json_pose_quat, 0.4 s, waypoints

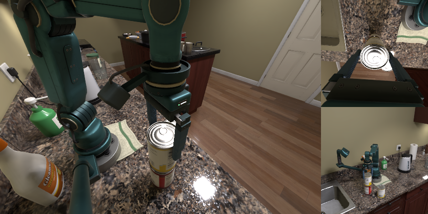R 150 -198 198, 0 0 -100, 0 100 0, 80. Camera 50 -329 420, 45 65 -61, 82 -57 0
{"arm": {"position": [0.150, -0.198, 0.198], "rotation": [0.000, 0.000, 1.000, -0.001], "gripper": 0.080}}

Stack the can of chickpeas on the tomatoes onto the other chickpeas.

{"arm": {"position": [0.150, -0.198, 0.277]}}
